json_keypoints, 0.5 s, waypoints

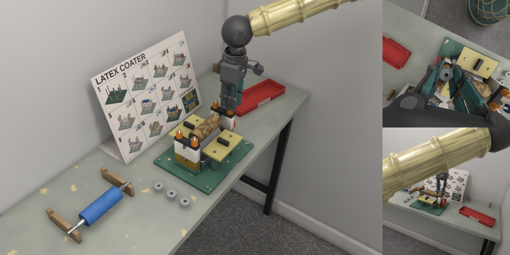R 641 -466 178, 0 0 -100, 15 99 0, 25. Base. Camera 432 397 792, 29 -72 -63, -93 -37 0
{"arm": {"points": [641.3, -465.8, 297.9, 638.0, -488.6, 178.0, 644.9, -443.9, 177.8]}, "base": [0.0, 0.0, 0.000]}

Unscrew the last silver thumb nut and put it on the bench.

{"arm": {"points": [641.7, -466.2, 295.2, 619.7, -481.6, 175.3, 663.6, -450.8, 175.2]}, "base": [0.0, 0.0, 0.001]}
